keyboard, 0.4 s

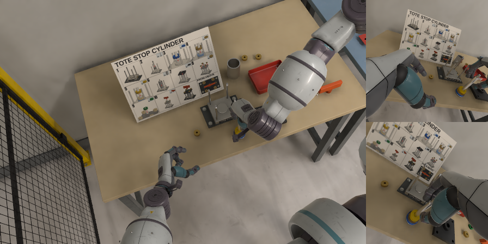R 74 1228 611, -2 100 8, -32 -8 94, 34, tips 22 31 153, 33 85 155, 9 86 154. L -128 1209 455, 64 64 42, 55 0 -83, 42, tips 21 -15 153, 21 -101 154, 8 -54 93. Base. Camera 1350, -11 89 45, 99 12 0

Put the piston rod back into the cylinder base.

R> f1 x16 thumb 1 6 -1 index 0 -4 0 middle 0 -4 0
